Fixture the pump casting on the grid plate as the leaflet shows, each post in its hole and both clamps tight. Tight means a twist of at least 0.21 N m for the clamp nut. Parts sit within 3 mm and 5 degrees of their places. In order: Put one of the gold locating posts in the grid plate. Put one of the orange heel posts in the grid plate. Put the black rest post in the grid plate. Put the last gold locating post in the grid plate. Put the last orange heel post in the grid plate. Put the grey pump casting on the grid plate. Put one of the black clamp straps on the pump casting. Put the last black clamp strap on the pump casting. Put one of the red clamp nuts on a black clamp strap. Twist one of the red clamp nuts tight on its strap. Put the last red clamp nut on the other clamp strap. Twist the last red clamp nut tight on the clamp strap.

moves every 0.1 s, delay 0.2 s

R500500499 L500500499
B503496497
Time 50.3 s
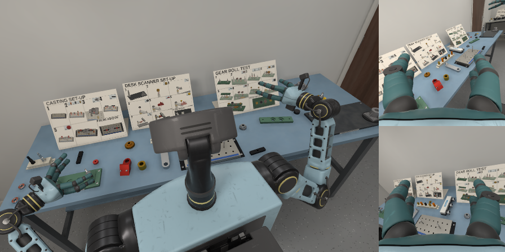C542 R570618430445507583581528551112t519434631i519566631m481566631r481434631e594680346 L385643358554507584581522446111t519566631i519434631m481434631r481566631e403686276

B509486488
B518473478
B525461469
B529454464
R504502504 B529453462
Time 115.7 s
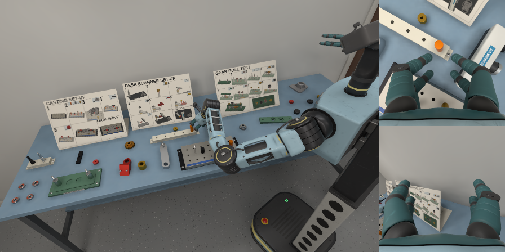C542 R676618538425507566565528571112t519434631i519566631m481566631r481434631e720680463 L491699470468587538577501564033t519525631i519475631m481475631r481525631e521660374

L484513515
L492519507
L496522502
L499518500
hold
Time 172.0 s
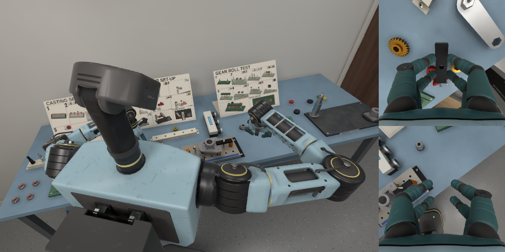C542 R562668418520587544591500458032t519476631i519524631m481524631r481476631e581621323 L416696435500600500575500433016t518516631i519483631m481483631r481516631e357644386

L576492492500523499500
L576492492500523500500
L576493492501523499500
L576493492501523499500
L575494492501521499500
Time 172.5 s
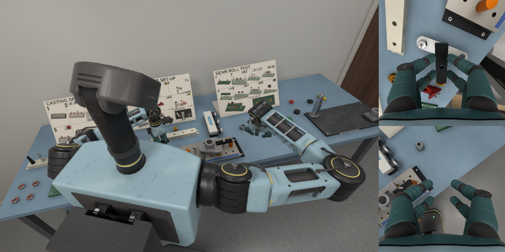C542 R563669418520587544591500458032t519476631i519524631m481524631r481476631e581621323 L446694433500600499550499413016t518516631i519483631m481483631r481516631e379648397

L574495492501518499500
L568497492501514499500e566489499
L559499493501509499500e559490494
L544504494501505499500
L530509496
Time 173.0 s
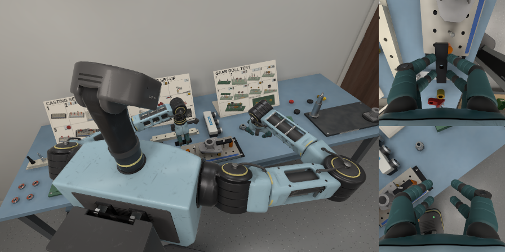C542 R563669418520587544591500458032t519476631i519524631m481524631r481476631e581621323 L473693432499600500527500404016t518516631i519483631m481483631r481516631e405644402

L516509498
hold
L501502499500500499500
L499500499
hold
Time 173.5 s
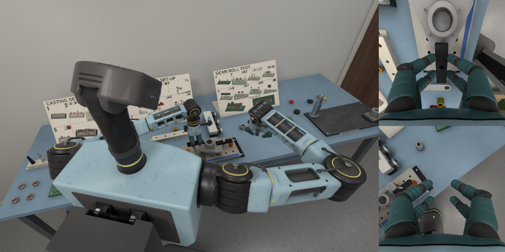C542 R563669418520587544591500458032t519476631i519524631m481524631r481476631e581621323 L488695431500600500520500402016t518516631i519483631m481483631r481516631e418643400

hold
L496498498501501499500
L494497497
hold
hold
L498501499
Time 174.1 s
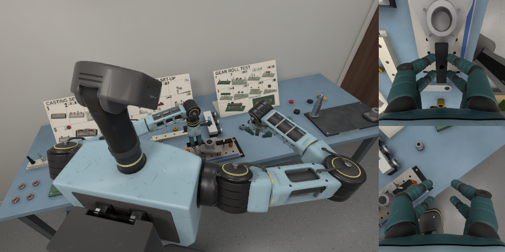C542 R563669418520587544591501458032t519476631i519524631m481524631r481476631e581621323 L488695431501600501520501402016t518516631i519483631m481483631r481516631e417643400

L499504499
L499506499
L498508499
L498511499
L499515499
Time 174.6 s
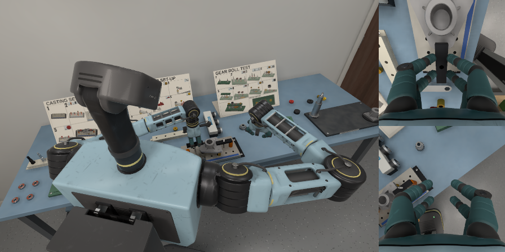C542 R563669418520587544591501458032t519476631i519524631m481524631r481476631e581621323 L488696431501600501519501402016t518516631i519483631m481483631r481516631e416644400

L499515499
L499514499
L499511499
L499508499
hold
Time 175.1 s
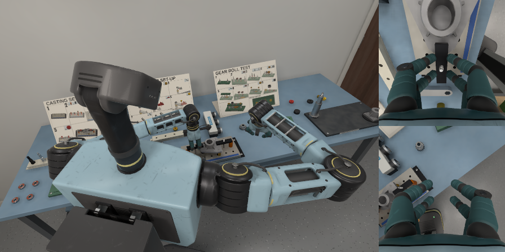C542 R563669418520587544591501458032t519476631i519524631m481524631r481476631e581621323 L487702431500600501520501402016t518516631i519483631m481483631r481516631e417645399

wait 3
Lt500495498i500508497m500508497r500492497
L499498499t500499500i500499500m500499500r500499500
Lt500502500i500498500m500498500r500502500
Lt500504500i500496500m500496500r500504500
L498498499t500508500i500494500m500494500r500508500
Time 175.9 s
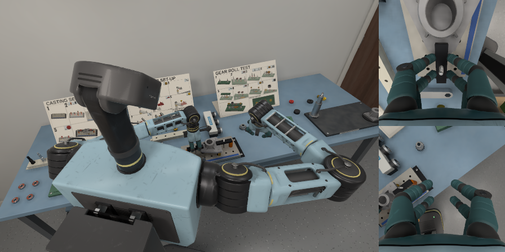C542 R563669418520587544591500458032t519476631i519524631m481524631r481476631e581621323 L487704431501600501519501402018t518516631i519482631m481482631r481516631e417646398

L498496499m500494500
L498487499i500497500m500497500r500504500
L498478499
L497473499
L492473499500499500500
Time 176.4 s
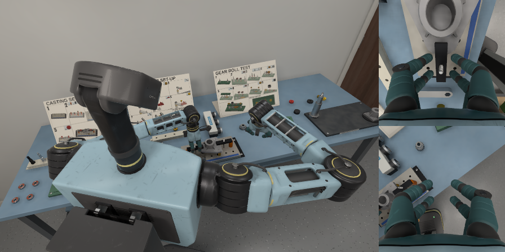C542 R563669418520587544591501458032t519476631i519524631m481524631r481476631e581621323 L487702430501600501519501402032t518524631i519475631m481475631r481524631e417645399

L481480499500497500500
L467486500500492500500e471506505
L451493500500483500500e457513502
L439498500499472500500e447517498
L431501500499460500500e442517494
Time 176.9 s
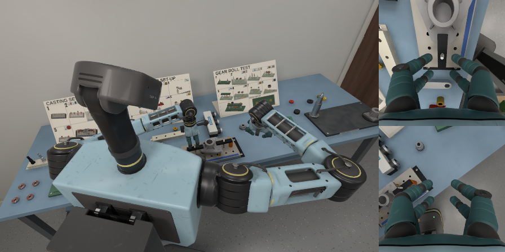C542 R563669418520587544591501458032t519476631i519524631m481524631r481476631e581621323 L483694430501600501522501402033t518525631i519475631m481475631r481524631e411644401

L428503500499450500500e440517489
L426504500499444501500e441515484
L426505500499441501500e442513480
L425505500498440501500e443510477
L425505501499440500500
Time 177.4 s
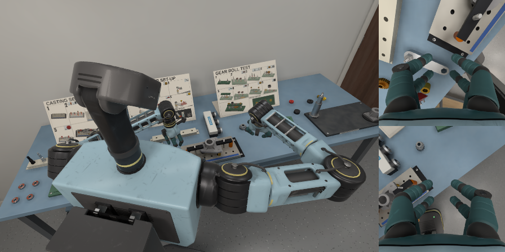C542 R563669418520587544591501458032t519476631i519524631m481524631r481476631e581621323 L461693430502600502561500421033t518525631i519475631m481475631r481524631e389651398

L425505501499439500500
L425506500499439501500
L426506500499439501500
L426505500499440501500e453492467
L426505500499440500500
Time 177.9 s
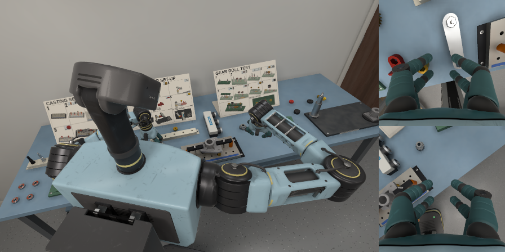C542 R563668418520587544591501458032t519476631i519524631m481524631r481476631e581621323 L430695429501600501600499497033t518525631i519475631m481475631r481524631e366653387

L426505500499440500500
L426505500499440501500
L427504500499441501500
L427504500500441501500
L427504501500441501500e470469472
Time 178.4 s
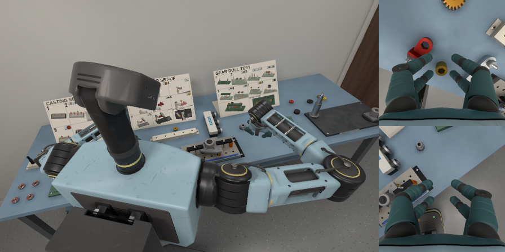C542 R562668418520587544591501458032t519476631i519524631m481524631r481476631e581621323 L402698429501600500570499571033t518525631i519475631m481475631r481524631e349648373

L427505500500441501500
L428506500500442501500
L429507500500446501500e484476479
L431508500500452501500
L438510500500463501500
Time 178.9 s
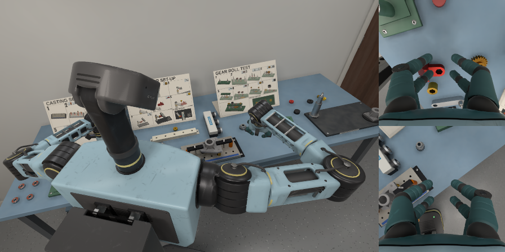C542 R562668418520587544591501458032t519476631i519524631m481524631r481476631e581621323 L373700428501600500498500600033t518525631i519475631m481475631r481524631e337635361

L446512499500475501500
L460515499500486501500
L473517499500493501500
L486514498
hold
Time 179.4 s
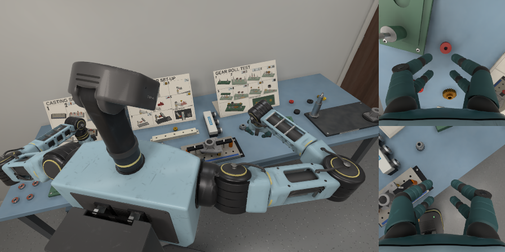C542 R562668418520587544591500458032t519476631i519524631m481524631r481476631e581621323 L350704428501600500451500587033t518525631i519475631m481475631r481524631e334633354

hold
hold
hold
L500507500t500496500i500504500m500504500r500497500
L500514501t500496499i500506499m500505499r500495499
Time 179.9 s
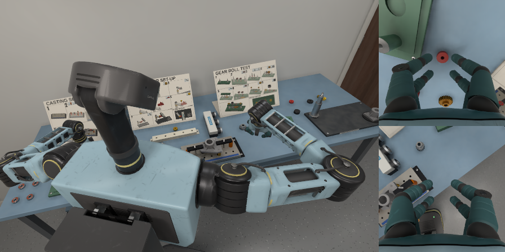C542 R562668418520587544591500458032t519476631i519524631m481524631r481476631e581621323 L346708428500600500449500586033t518525631i519475631m481475631r481524631e334634354

L500522501t500497500i500503500m500503500r500498500
L500526501t500497499i500505499m500505499r500495499
L500525500t500501500i500500501m500499500r500501500
L501520499t500501500i500499500m500500501r500501500
L501512499m500499501
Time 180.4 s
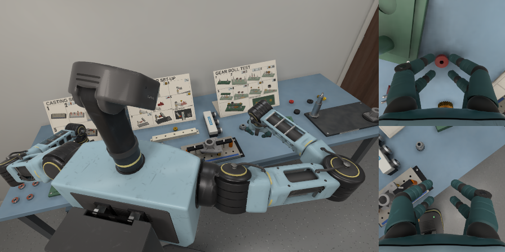C542 R562668418520587544591500458032t519476631i519524631m481524631r481476631e581621323 L346715428500600500449500586023t518520630i519480631m481480630r481520630e336636356

L501506498500500500500
L500502499r500500501
hold
hold
hold
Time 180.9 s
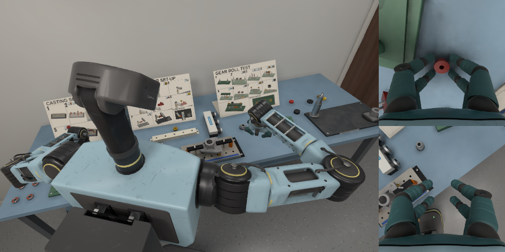C542 R562668418520587544591500458032t519476631i519524631m481524631r481476631e581621323 L347719428500600500449500586026t518521631i519479631m481479631r481521631e337639356

hold
hold
L499499499
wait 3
L501500498t500496500i500504500m500505500r500494500
L502501499
Lt500496501i500504501m500505500r500494500
Lt500496501i500504501m500505500r500494500
Lt500495500i500505500m500505500r500494500
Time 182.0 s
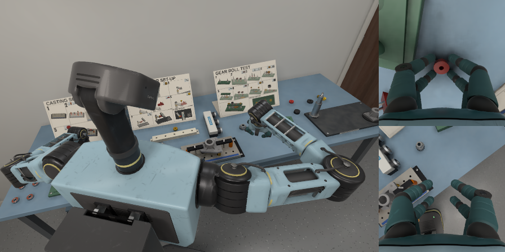C542 R562668418520587544591500458032t519476631i519524631m481524631r481476631e581621323 L346719428500600500449500586021t518518631i519481631m481482631r481517631e337639356

Lt500494500i500506500m500505500r500494500
Lt500494500i500506500m500505500r500494500
Lt500494500i500506500m500505500r500494500
Lt500498499i500504498m500504498r500496498
Lt500495497i500511495m500510495r500490495
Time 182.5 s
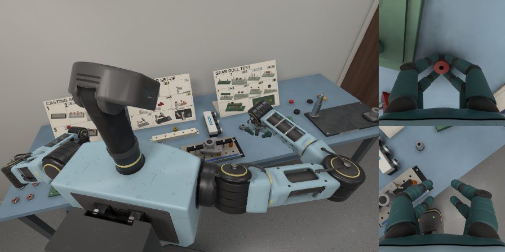C542 R562668418520587544591500458032t519476631i519524631m481524631r481476631e581621323 L347719428500600500449500586009t518512631i519487632m481488631r481510632e337639357

L500499498t500491495i500516492m500516492r500484491
L500496498
L500487499502503501500t500491496i500514493m500514493r500485492
L500478500503507502500t499493497m500513494r500485493
L500473501506515504500e490479493
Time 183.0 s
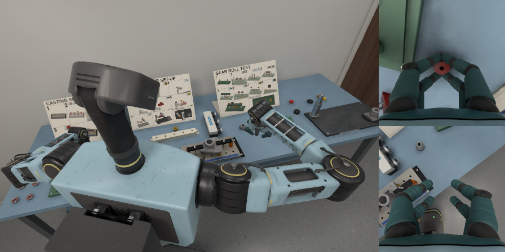C542 R562668418520587544591500458032t519476631i519524631m481524631r481476631e581621323 L347719428500600500449500586000t519507629i519492630m481493630r481506630e337639356

L500472502509522506500e490480489
L500473503511527508500e492487485
L500474505511529510500
L500475506511529511500
L499475507510529512500
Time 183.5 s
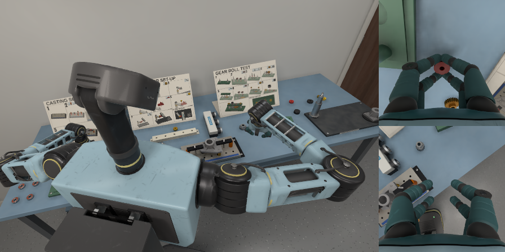C542 R562668418520587544591500458032t519476631i519524631m481524631r481476631e581621323 L346710429495599509467490594000t519505629i519492630m481494629r481507631e334632353

L499476509510529513500
L499476510509529515500
L499477510509528516500
L498477511509527517500
L498475512508526516500
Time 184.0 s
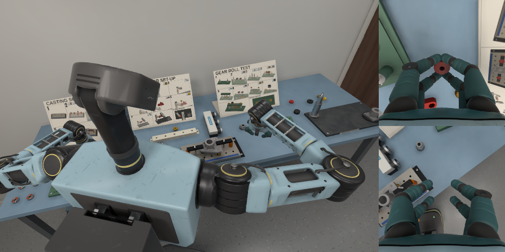C542 R562668418520587544591500458032t519476631i519524631m481524631r481476631e581621323 L346701433485595526509475596000t520506629i519492630m481494630r481507631e333632347

L497474513507523515500
L498480510504516511500
hold
hold
hold
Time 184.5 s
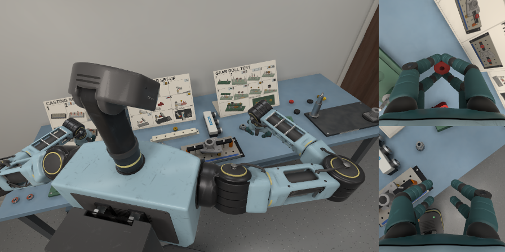C542 R562668418520587544591500458032t519476631i519524631m481524631r481476631e581621323 L344691438477588541545472585000t520506629i519492630m481494630r481507631e332631344

L500498499
hold
hold
B500497502
B501492506
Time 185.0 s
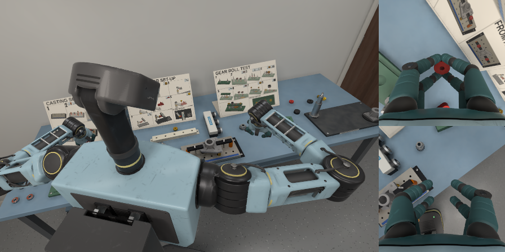C542 R562668418520587544591500458032t519476631i519524631m481524631r481476631e581621323 L344690439476588542548473583000t520506629i519492630m481494630r481507631e332631344

B502485511
R503500498500500500500 B503478515
B504472519
B505467523
R501500499 B506462528
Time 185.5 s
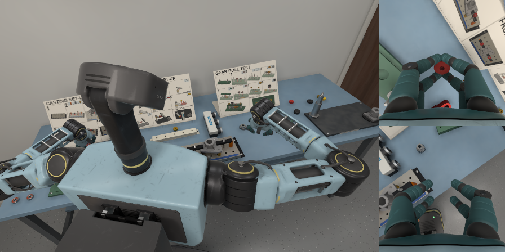C542 R564668421519587545592500460032t519476631i519524631m481524631r481476631e586621326 L346691435476588541546473585000t520506629i519492630m481494630r481507631e337631340

B507456532
B508451535
B509447538
B510443541
B510439543
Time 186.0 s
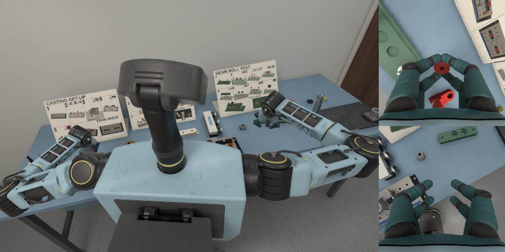C542 R574668431515587547595500470032t519476631i519524631m481524631r481476631e605621339 L355690423471588538536473589000t520506629i519492630m481494630r481507631e356631327

B511436545
B511433548
B512431550
B512429551
B513428551
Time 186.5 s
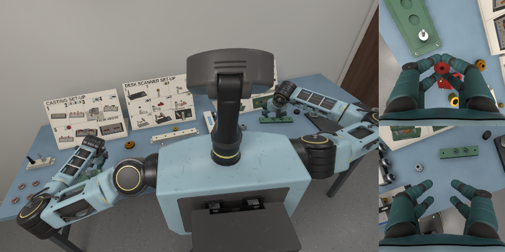C542 R587668450506587548599500488032t519476631i519524631m481524631r481476631e631621363 L373690403465588533520473594000t520506629i519492630m481494630r481507631e387631311

B513428551
B513428551
B512429551
L500500499 B512430550
B512432549
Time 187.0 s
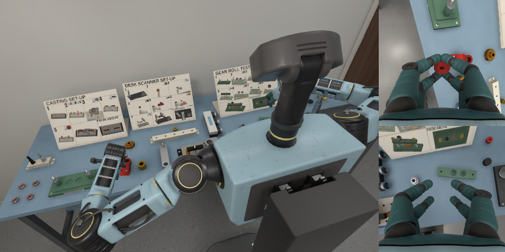C542 R597668473497587549600500507032t519476631i519524631m481524631r481476631e657621395 L396690386459588525502473596000t520506629i519492630m481494630r481507631e427631299

B512434548
B511436546
B510439543
B509443540
B509448537
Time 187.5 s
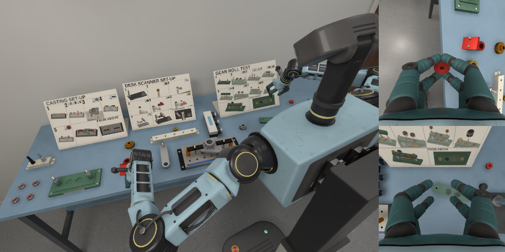C542 R602668495488587547597500524032t519476631i519524631m481524631r481476631e675621430 L419690375455588518485473595000t520506629i519492630m481494630r481507631e466631294

B508453534
B507458531
B505463527
B505468522
B504474518
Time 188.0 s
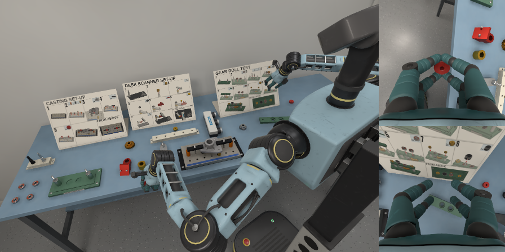C542 R603669512482587545593500536032t519476631i519524631m481524631r481476631e684621457 L437690369453588512473473592000t520506629i519492630m481494630r481507631e495631295

B503480514
B502486510
B501492505
hold
hold
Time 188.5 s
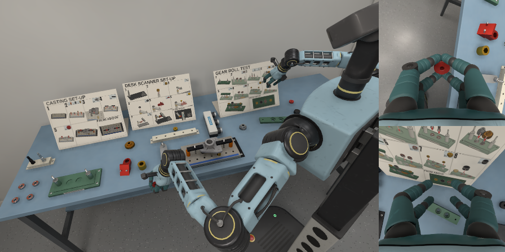C542 R604669519480587544591500541032t519476631i519524631m481524631r481476631e687621471 L445690368453588509468473591000t520506629i519492630m481494630r481507631e509631297

hold
hold
hold
hold
L510499511503495500500
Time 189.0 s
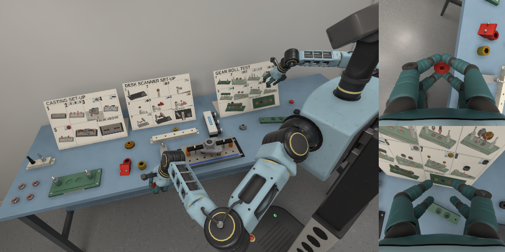C542 R603668519480587544591500541032t519476631i519524631m481524631r481476631e687621472 L445690367453588509468473591000t520506629i519492630m481494630r481507631e509631297

L519499524507488500500
L528499537516473499500
L532499544523461498500
L531499541525458497500e470470530
L526498534524461496500e466445538
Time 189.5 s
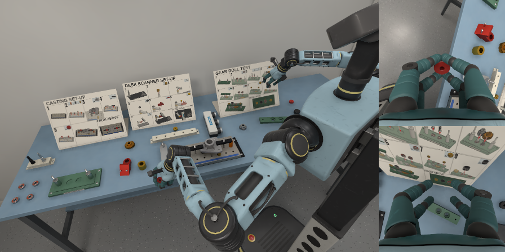C542 R603668519480587544591500541032t519476631i519524631m481524631r481476631e687621472 L449690373452587509458468585000t520506629i519492630m481494630r481507631e506630299

L521498526521464496500e467424548
L521499525521464494500
L525500531523458491500
L531500540526451488500
L535500546527447484500e488468566
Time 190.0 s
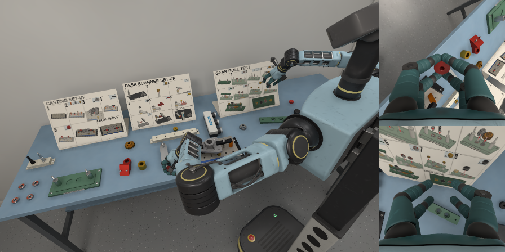C542 R603668519480587544591500541032t519476631i519524631m481524631r481476631e687621472 L459690389449585510421449534000t520506629i519492630m481494630r481507631e494610313

L535500547526445481500e494473564
L533500545523446479500e499476559
L531499542519447478500e503480554
L529499540515448477500e505485549
L527499538512449477500
